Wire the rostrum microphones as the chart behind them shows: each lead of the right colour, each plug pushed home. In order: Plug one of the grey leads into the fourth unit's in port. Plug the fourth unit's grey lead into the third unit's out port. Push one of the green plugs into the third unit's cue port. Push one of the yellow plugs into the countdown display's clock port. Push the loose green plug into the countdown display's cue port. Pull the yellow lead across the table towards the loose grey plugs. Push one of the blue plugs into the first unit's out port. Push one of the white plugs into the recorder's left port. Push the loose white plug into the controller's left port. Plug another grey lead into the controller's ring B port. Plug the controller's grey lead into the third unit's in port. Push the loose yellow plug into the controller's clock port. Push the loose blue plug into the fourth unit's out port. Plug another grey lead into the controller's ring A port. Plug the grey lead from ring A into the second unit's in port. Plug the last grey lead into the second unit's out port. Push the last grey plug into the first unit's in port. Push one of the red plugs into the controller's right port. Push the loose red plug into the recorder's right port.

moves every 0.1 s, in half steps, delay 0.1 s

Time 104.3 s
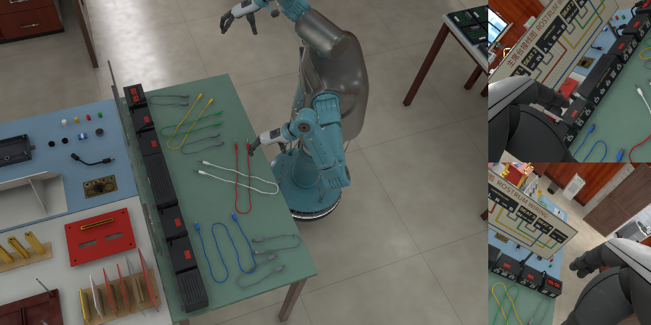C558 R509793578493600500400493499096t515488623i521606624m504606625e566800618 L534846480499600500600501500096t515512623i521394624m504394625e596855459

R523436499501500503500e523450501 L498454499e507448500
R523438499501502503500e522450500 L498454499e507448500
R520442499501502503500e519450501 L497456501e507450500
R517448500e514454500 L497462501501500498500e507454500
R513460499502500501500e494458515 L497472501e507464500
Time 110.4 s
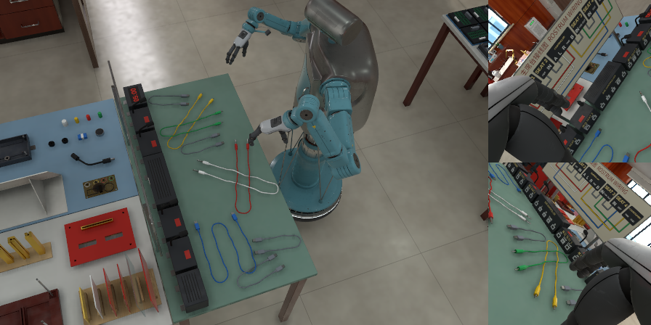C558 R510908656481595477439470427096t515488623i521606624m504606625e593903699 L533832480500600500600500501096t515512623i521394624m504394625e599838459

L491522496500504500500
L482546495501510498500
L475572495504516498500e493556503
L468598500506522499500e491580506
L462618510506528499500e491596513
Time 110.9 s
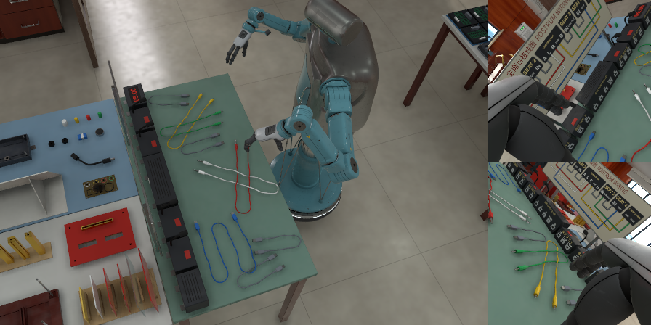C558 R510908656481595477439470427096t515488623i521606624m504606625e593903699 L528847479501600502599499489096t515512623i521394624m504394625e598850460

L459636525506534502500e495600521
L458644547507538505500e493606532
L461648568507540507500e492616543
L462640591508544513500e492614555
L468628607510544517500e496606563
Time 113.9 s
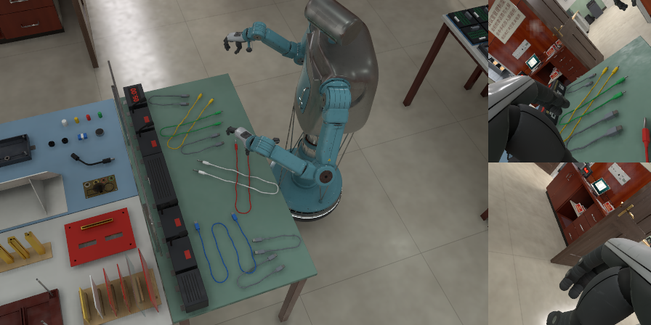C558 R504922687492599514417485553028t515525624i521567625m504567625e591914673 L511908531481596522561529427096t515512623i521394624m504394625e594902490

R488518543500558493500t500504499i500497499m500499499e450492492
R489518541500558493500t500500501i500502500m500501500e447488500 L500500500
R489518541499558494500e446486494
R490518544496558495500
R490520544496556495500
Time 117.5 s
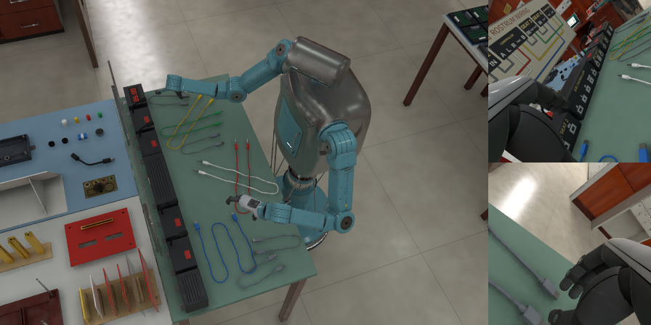C558 R443934622515599501501498600026t515526624i521568625m504567625e508896596 L513908451475596516581529450096t515512623i521394624m504394625e605902438

R498550492
R498560492
R499556494
R499544494
R499530497
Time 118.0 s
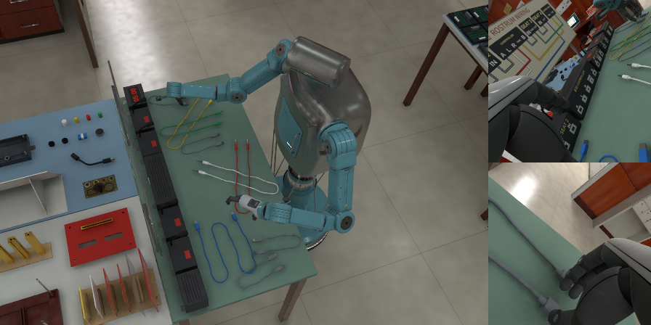C558 R443947621516599501501498600026t515526624i521568625m504567625e509897594 L512908451475596516581529450096t515512623i521394624m504394625e605902438

R500516500
hold
R500504500t500502500i500499500
Rt501507499i500497500m500498500
Rt501513497i500493498m500496499
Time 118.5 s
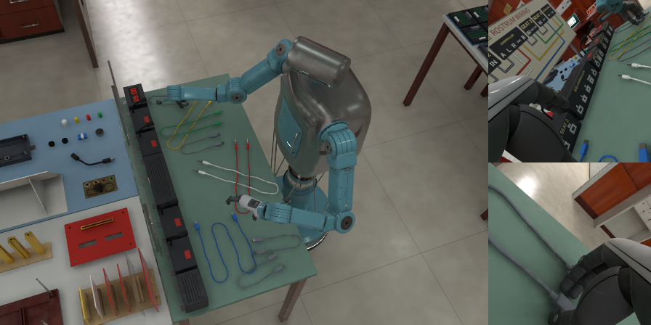C558 R443949620515599502501498600024t515528624i521567625m504567625e508896594 L513908451475596516581529450096t515512623i521394624m504394625e605902438

Rt502517495i500489497m500494498
Rt501514496i500490497m500495498
Rt501510497i500492498m500496499
hold
Ri500491498m500495499
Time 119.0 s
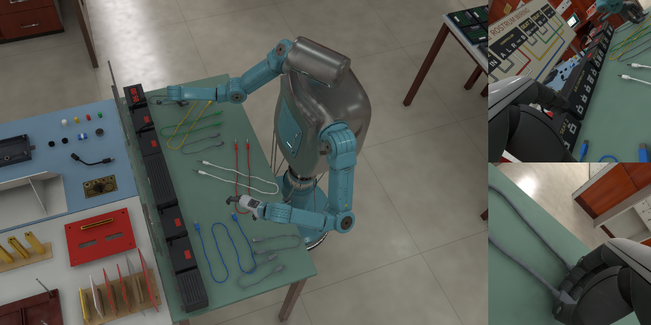C558 R443949621515599502501498600012t516536622i521563624m504564624e508896595 L513908451475596516581529450096t515512623i521394624m504394625e605902438

R501498498500496500500t501513495i499489497m500494498
R499480497500480500500t501517494i499487496m500493498
R501460496500464500500t501515494i499489496m500495498
R506458492500452500500t501512496i500491497m501496499
R508466488498446499500t501514495i500489497m501495499
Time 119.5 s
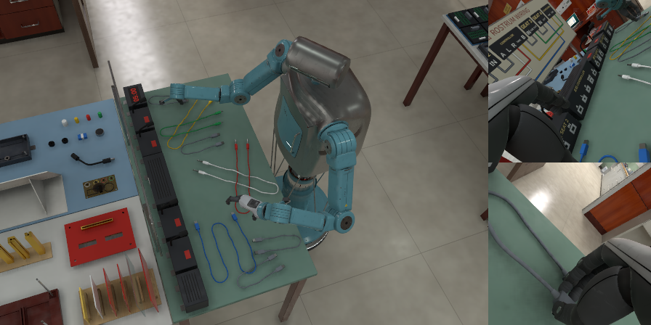C558 R443943619514599505477498597011t516536623i521562624m504562624e515902596 L513908451475596516581529450096t515512623i521394624m504394625e605902438

R506474487498444499500t501517494i500488496m501494498
R505480489500444500500t502519492i499486495m500493497e544526535
R506484487500444500500e542522548
R506486487500444500500t502520492i499485495m500492497
R507490486498444499500
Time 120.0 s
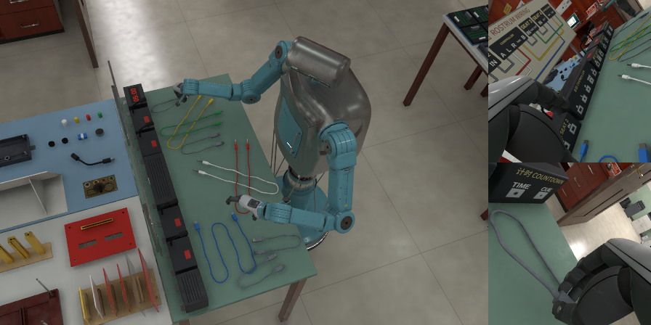C558 R445938616510599512432498573011t516536623i520562625m504562624e527909606 L513908451475596516581529450096t515512623i521394624m504394625e605902438

R507492486498444499500
R509492487497444501500
R509492487499444502500
R509494487500444500500
R507496486498444499500
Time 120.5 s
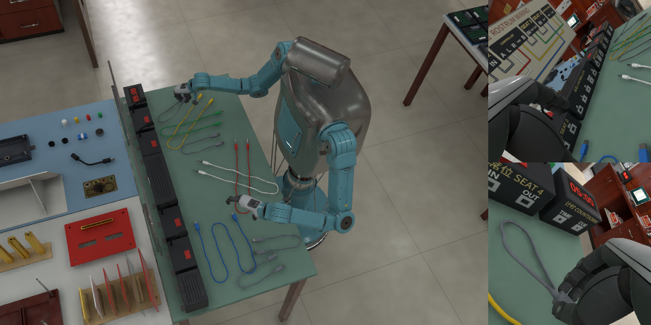C558 R447936612503599515404498528011t516536623i521561625m504562625e535910617 L513908451475596516581530450096t515512623i521394624m504394625e605902438

R507498486498444499500
R509498487498444499500
R509498487498444499500
R506498487497444501500
R506498487497444501500
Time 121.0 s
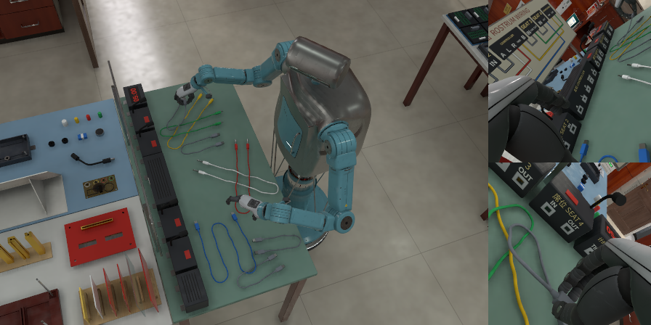C558 R448935608496599514403499476011t516536623i521561625m504562625e540907630 L513908451475596516581530450096t515512623i521394624m504394625e605902438

R509498487498444499500
R509498487500444500500
R507498486500444500500
R507500486498444499500
R509498487498444499500
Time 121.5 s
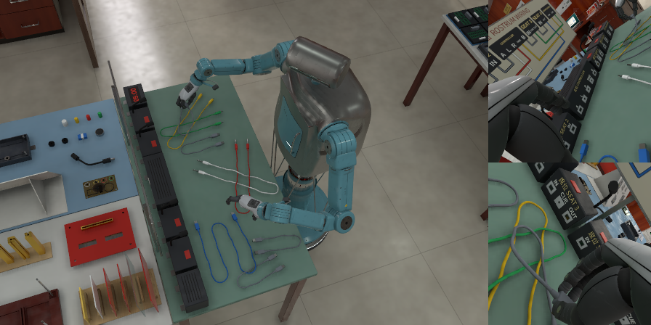C558 R450935604489599511428499431011t516536623i521561625m504562625e538899641 L513908451475596516581529450096t515512623i521394624m504394625e605902438

R508498488498444499500
R507498486498444499500
R507498486500444500500
R507498486500444500500
R506498487500444500500
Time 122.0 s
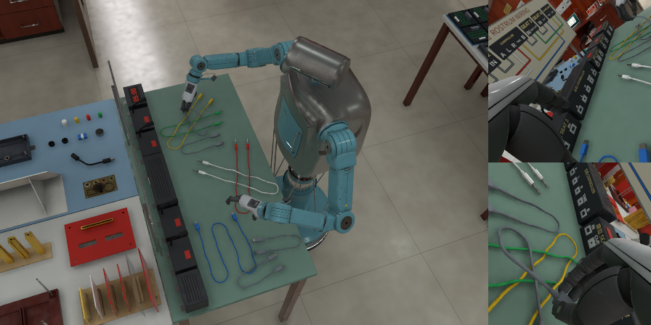C558 R452934601486599504471500404011t516536623i521561625m504562625e530893644 L512908451475596516581529450096t515512623i521394624m504394625e605902438

R506498487500446500500
R506498492500466500500
R502500497
Rt501517494i500486495m500494498
Rt500513496i500489496m500495499
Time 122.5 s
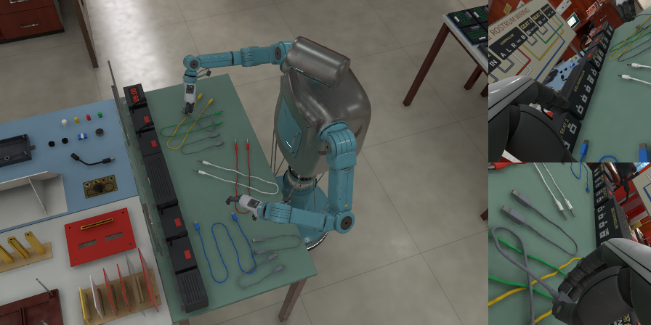C558 R453934599485599500497499400011t516536623i521561625m504562625e525891643 L513908451475596516581529450096t515512623i521394624m504394625e605902438

B500499501
Ri499490496 B498492509
Rt501514495 B497479525
B495466542
R498502506 B494455554
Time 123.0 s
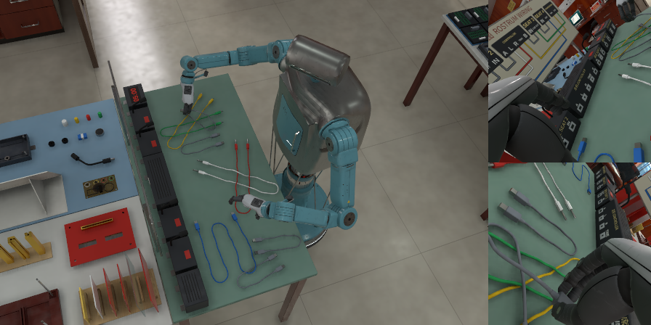C558 R448934597485599499504500400011t515535623i520561625m504562625e517891646 L518908454474596514585530456096t515512623i521394624m504394625e611902448

B494449562
B494448564
B495451560
B495458551
B496469538
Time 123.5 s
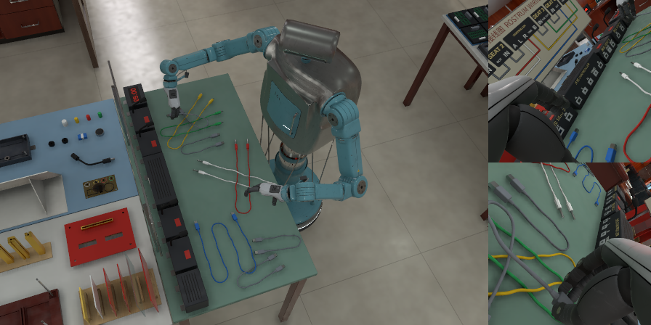C558 R433934590486599496526500404011t515535623i520561625m504562625e489891652 L533907466471596507593530476096t515512623i521394624m504394625e625902481

B498483522
hold
hold
hold
hold
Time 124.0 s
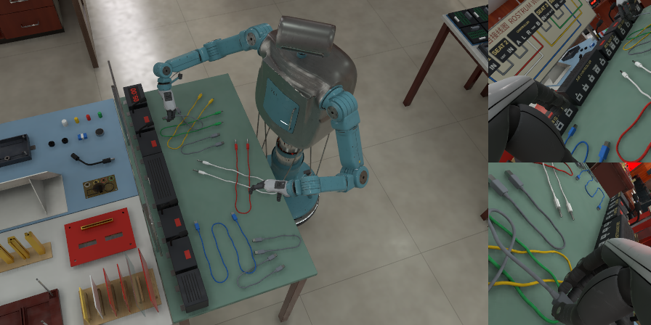C558 R431934587486599495530500405011t515535623i520561625m504562625e484891653 L536908468471596506593530480096t515512623i521394624m504394625e627902486

hold
hold
hold
R478524490497498501500
R456548480496498499500
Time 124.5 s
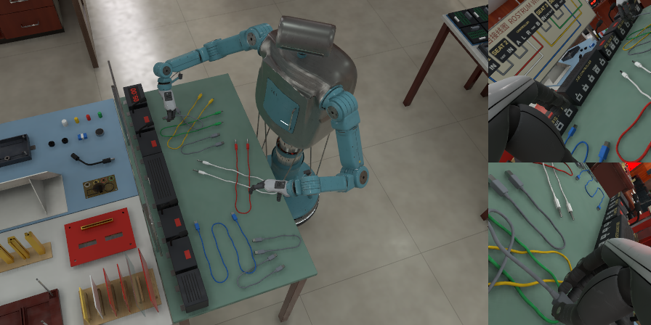C558 R429936587486599494530499405011t515535623i520561625m504562625e483892651 L536908468471596506593530480096t515512623i521394624m504394625e627902486

R454548478t502516495m500495498
R464534485497500501500t502518493i500488496m500494497
R480516494t502521492i500487495m500493497
Rt502522491i500486495
R498500499t501515495i500490497m500495498
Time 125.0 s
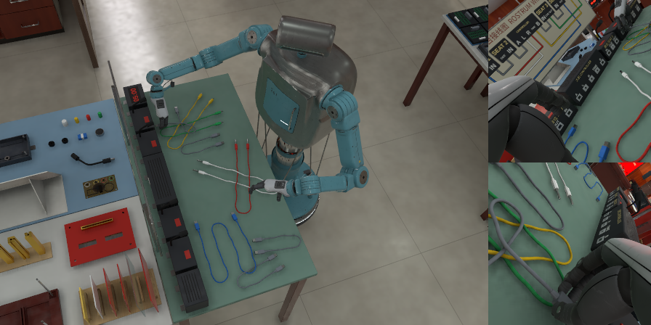C558 R421943583486599492531496405011t516536623i521561625m504561625e479892641 L536908468471596506593529480096t515512623i521394624m504394625e627902486

Rt501514495
hold
R499504502497498501500
R496506502495496504500
R496504499
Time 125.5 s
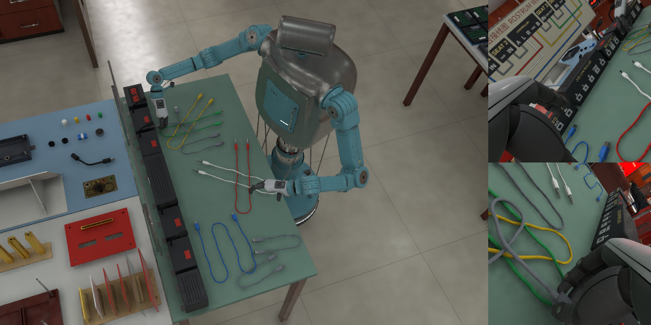C558 R421944583485598490532495405011t516535623i521561625m504562625e479892641 L536908468471596506593529480096t515512623i521394624m504394625e627902486

R494502498498498499500
R492498497501498496500
R492496497503500492500
R492498497
R492500497499500502500
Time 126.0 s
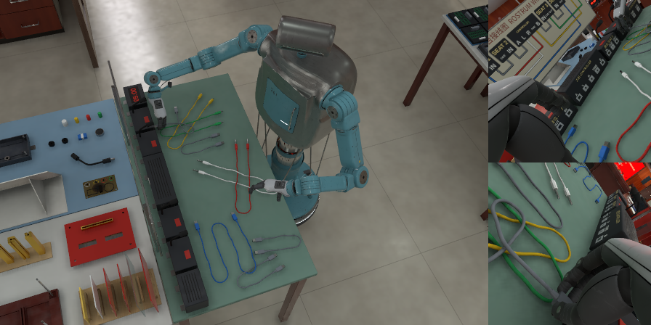C558 R419944582489599490533494406011t516536623i522561625m504562625e477891638 L536908468471596506593529480096t515512623i521394624m504394625e627902486

R494502498497500508500t501515494i499489496m501495498
R493502500497500508500t501518493i499487495m501494497
R493502500t501520492i499486495m501493497
Rt501521491i499485494
hold
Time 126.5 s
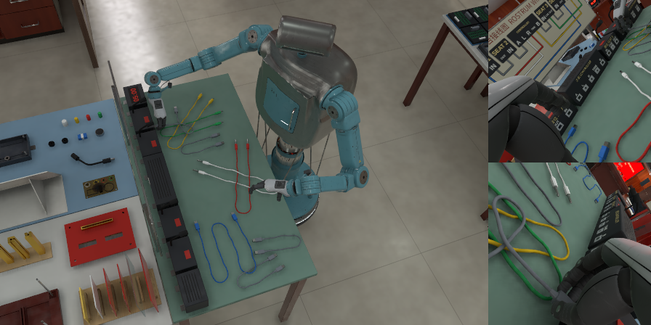C558 R419944582485598489533494406011t517536623i522561625m505562625e477891638 L536908468471596506593530480096t515512623i521394624m504394625e627902486

hold
R491498499498502506500
R487494498498502511500t500521491i498484494m500492497
R484496499498502511500
R479498498
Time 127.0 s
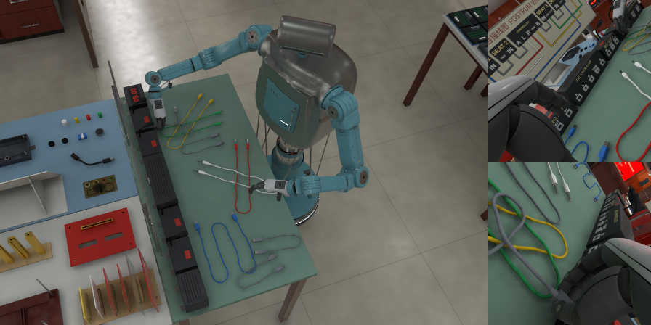C558 R417944582481597488533495406010t517537623i521562625m505562625e478892639 L536908468471596506593530480096t515512623i521394624m504394625e627902486

R475498498
R472498498
hold
hold
hold
R490500500t500511496i500492497m500496498
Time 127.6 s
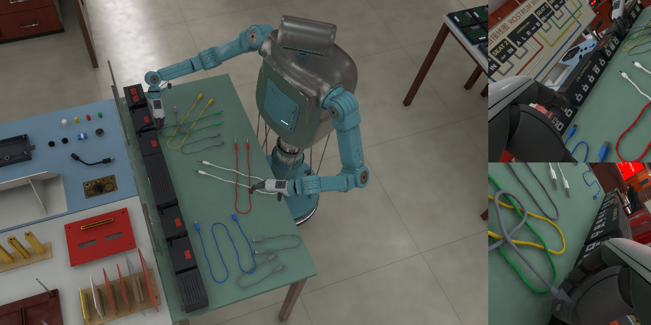C558 R416944581479597487533495406010t518537623i520562625m505562625e478892638 L536908468471596506593530480096t515512623i521394624m504394625e627902486

R500500500500500500500t499500500i500499500m500499500
R501500498t500499500i500501500m500501500
R502496501501502498500t500499500i500501500m500502500
R510472510501514498500t500499500i500502500m500502500
R521448519501526498500t500498500i500503500m500503500
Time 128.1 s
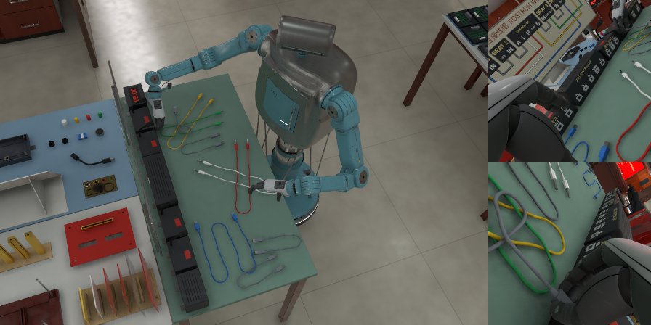C558 R416943582479597488531495405015t518534623i521564625m505564625e479892642 L536908468471596506593529480096t515512623i521394624m504394625e627902486

R526450525499540497500t500495500i500504500m500503500
R524468526501550496500t498495501i500502500m500502500
R519482525501554496500t498495501
R516488526501554496500t498496501
R517494528499554494500
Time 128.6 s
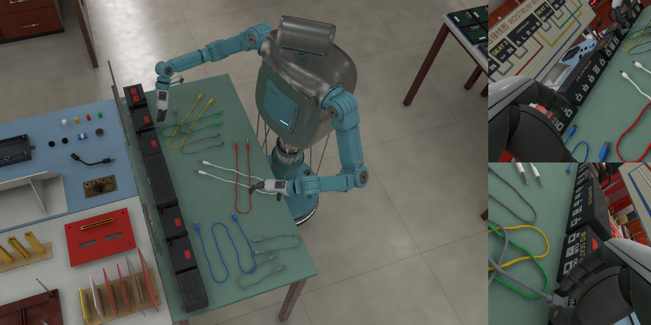C558 R422933589479598498491496401023t517529624i521567625m505567625e489894657 L536908468471596506593530480096t515512623i521394624m504394625e627902486

R515498527499554494500t499498500
R514502526499554494500e544526506
R514504526499556497500
R514504526499556497500
R514502526498554496500
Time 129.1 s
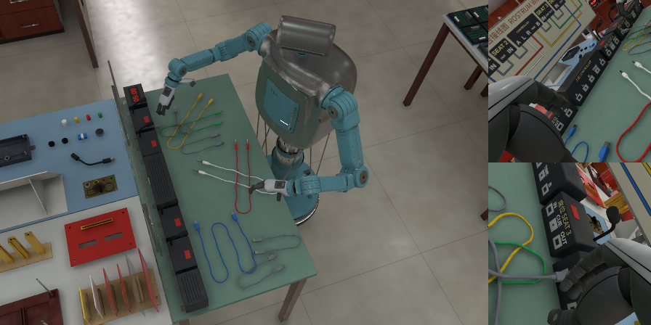C558 R426933596484599507443496418026t516526624i521567625m505567625e501900659 L536908468471596506593529480096t515512623i521394624m504394625e627902486

R514504526499554494500
R514504526498556496500
R514504526498556496500
R514502526498554496500
R514502526498554496500
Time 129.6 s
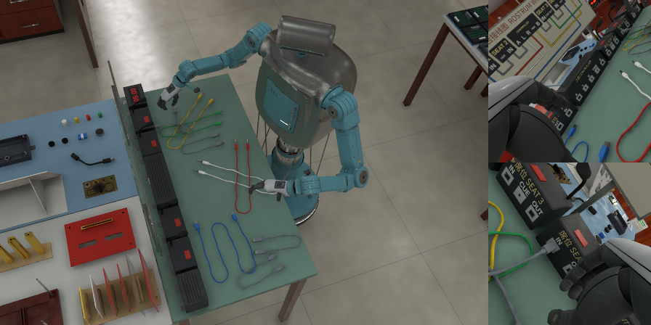C558 R430934604493599510410498456026t516526624i521567625m505567625e510907653 L536908468471596506593529480096t515512623i521394624m504394625e627902486

R512502525498550499500
R507502514500532500500
hold
hold
R507526500500502500500
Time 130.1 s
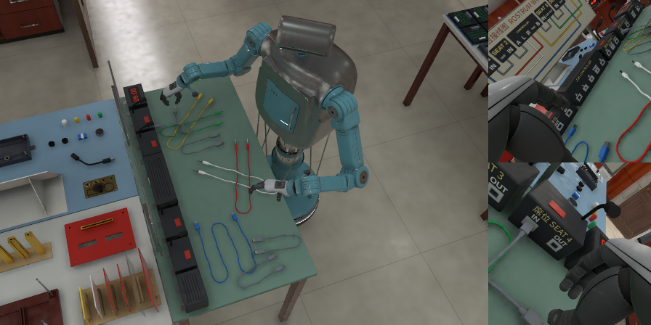C558 R432934608496599510401498484026t516526624i521567625m505567625e513910648 L536908468471596506593529480096t515512623i521394624m504394625e627902486

R512550501500506500500
R513560499500508500500
R510556500500506500500
R507546500
R503532499
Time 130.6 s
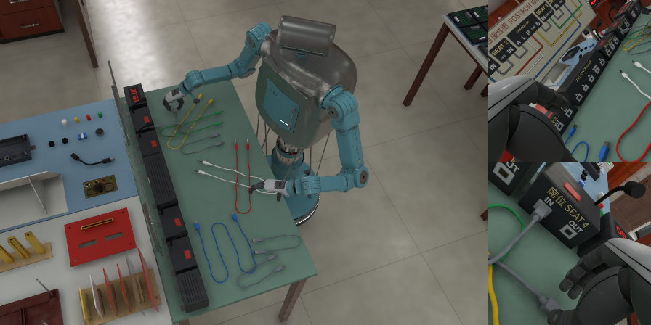C558 R435947608497599510401498489026t516526624i521567625m505567625e520912646 L536908468471596506593529480096t515512623i521394624m504394625e627902486

R501516498
R500506500
Rt500502500i501498500m499497500
Rt500504500i501496500m499495500
Ri500495500m500495500
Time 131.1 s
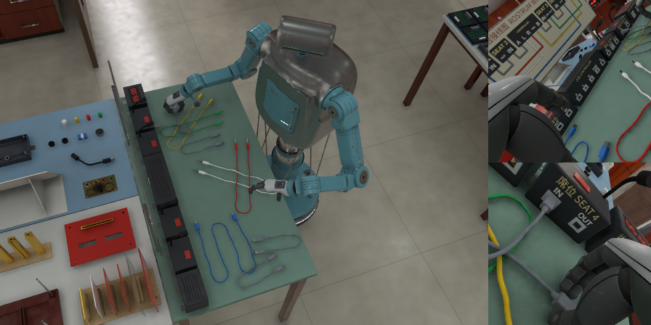C558 R435949608497599510401498489025t515526624i521566625m504566626e521912646 L536908468471596506593529480096t515512623i521394624m504394625e627902486

Rt500505500i500495500m500494500
Rt500504500i500495500m500494500
Rt500504500i500495500m500494500
Rt500502500i500494499m500499499
Rt500499500i500494500
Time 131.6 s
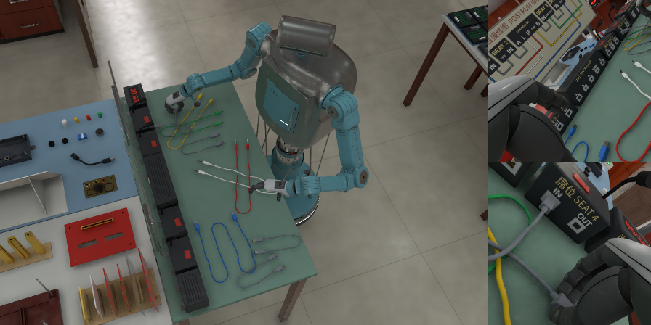C558 R435949608497599510401498489014t515531625i521560626m504558626e521912646 L536908468471596506593529480096t515512623i521394624m504394625e627902486

Rt500503499i500498499m500497499
Rt501510498i499495498m500494499
Rt502518495i499491496m501493498
Rt502520493i499489496m501493497
Ri500489496m501492497
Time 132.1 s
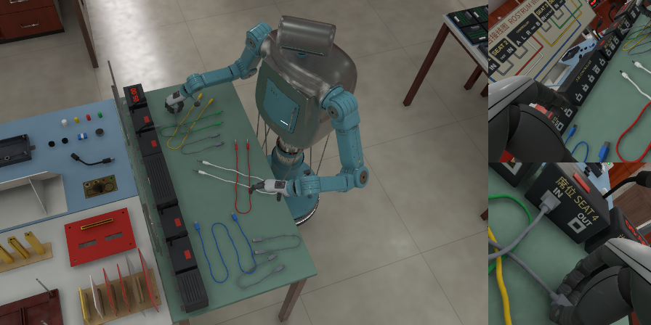C558 R435949608497599510401498489011t515531624i521558625m504557626e521912646 L536908468471596506593530480096t515512623i521394624m504394625e627902486

Rt502519494
R500500500t502521493i499487495m500491496
R500478493501488498500t502526490i498485494m500490495
R498452484501474498500i498484494
R496444473500460500500
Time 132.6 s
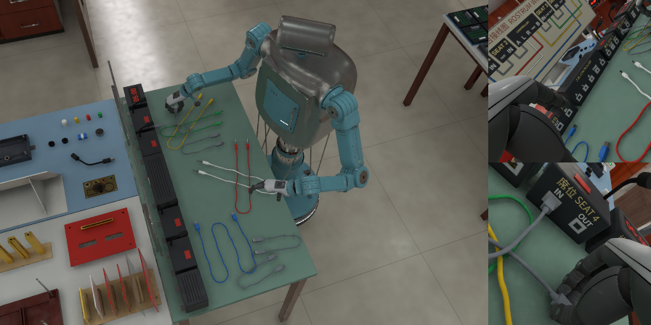C558 R435946607497599510401499483010t516532624i520558625m504557626e518911648 L536908468471596506593529480096t515512623i521394624m504394625e627902486

R499452466500450500500i500484493
R502466458500444500500
R503478456498444499500
R502488455499444497500
R503496456501444498500
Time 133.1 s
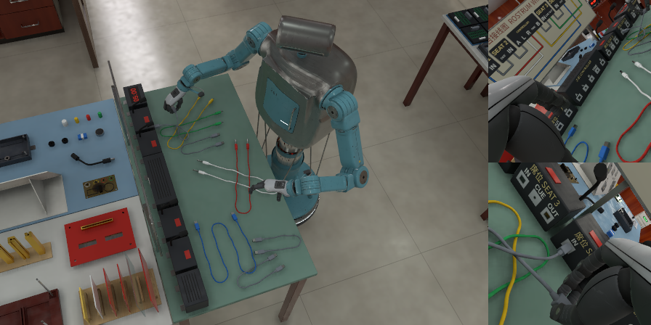C558 R435936597493599508420499440010t516532624i520558625m504557625e507904656 L536908468471596506593529480096t515512623i521394624m504394625e627902486

R503500456500444500500
R504500455500444500500
R503500453500444500500
R504500455498444499500
R503500456498444499500
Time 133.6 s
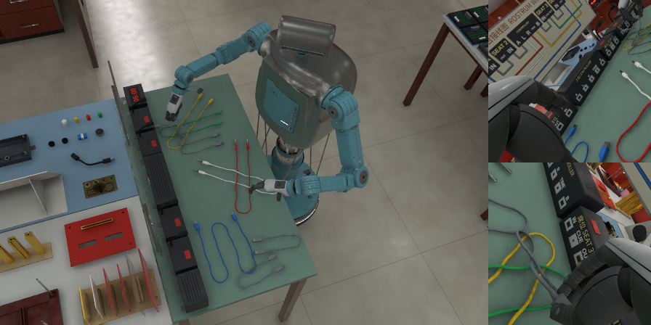C558 R436936584489599505461500408010t516532624i520558625m504557625e495898656 L536908468471596506593529480096t515512623i521394624m504394625e627902486

R502502455500444500500
R497506454500444500500e457492456
R491508453500444500500e458496445
R481516453500444500500
R470524455500448500500
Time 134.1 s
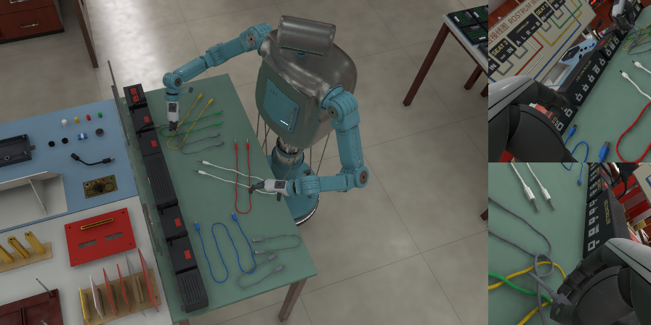C558 R435938572488599499511501401010t516532624i520557625m504557625e483895644 L536908468471596506593529480096t515512623i521394624m504394625e627902486

R466524465500460500500
R468522476502474501500
R479514488502488501500
R492506497499496502500
hold
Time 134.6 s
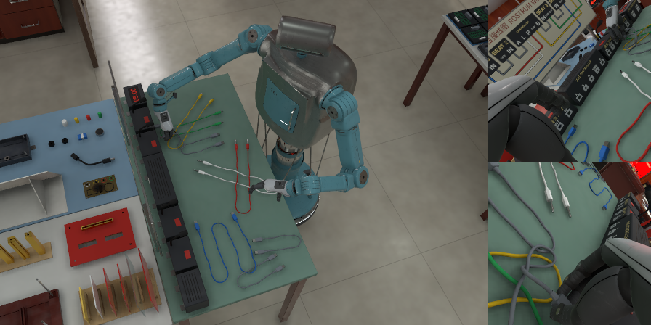C558 R428943565489599497537501407010t515532624i520557625m504557625e476892631 L536908468471596506593529480096t515512623i521394624m504394625e627902486

hold
R494502498499502504500t501526490i500485494m501489495
R491504496496502509500
R491502496497500508500
R492500497
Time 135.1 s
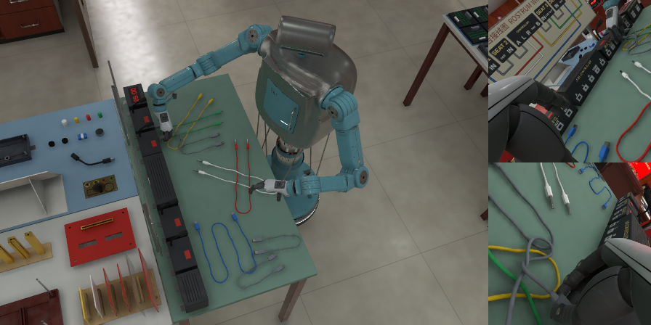C558 R427944565485599495537501407010t515532624i521557625m505557626e477893632 L536908468471596506593529480096t515512623i521394624m504394625e627902486

R492500497
R492502497
R492500497
R492500497
hold
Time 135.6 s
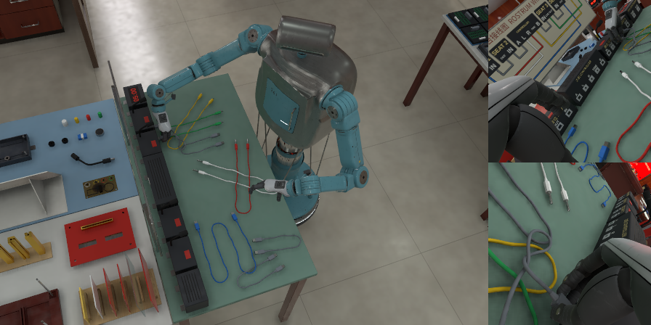C558 R425944564484599495537501407010t515532624i521557625m505557626e476892630 L536908468471596506593529480096t515512623i521394624m504394625e627902486

hold
hold
R491500496t501527489m500488493
R485498494
R481498496
R478498497m500488494
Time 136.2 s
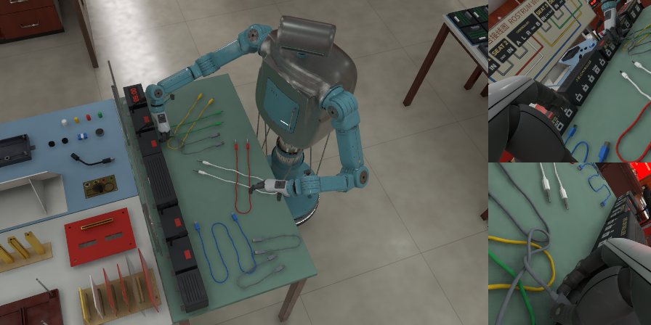C558 R424944563485599495538501407010t516532624i521557625m505557625e475891628 L536908468471596506593530480096t515512623i521394624m504394625e627902486

R476498496
R476500496
hold
Rt501527490i499483493m500490496
hold
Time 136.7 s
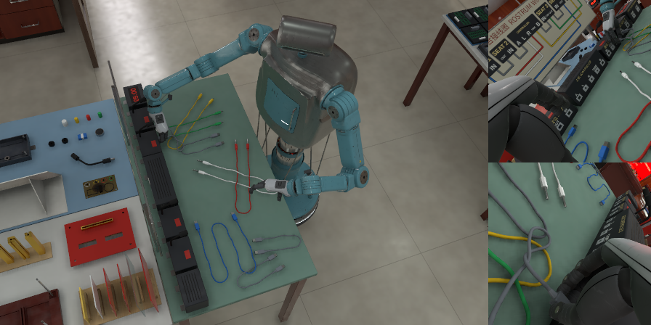C558 R422944563485599495538501408010t518533624i521558625m505557625e474890626 L536907468471596506593530480096t515512623i521394624m504394625e627902486

hold
hold
R493500500499502502500t499520493i499486495m500492497
R500500500500500500500t500507498i500495499m500497499
R500500500t500499500i500501500m500501500
R502496501500502500500t500499500
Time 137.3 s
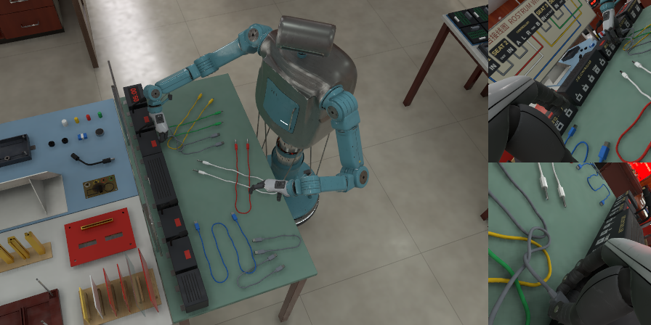C558 R422943563485599495538501408012t519532625i522559626m505558626e474890626 L536908468471596506593529480096t515512623i521394624m504394625e627902486

R513470509499512502500t500499500i500502500m500502500
R528444516499526502500t500499500i500502500m500502500
R537446523499540502500t500495499i500506499m500507499
R537466523498550503500t498495500i500507500m500508500
R535482524498556503500m500507500
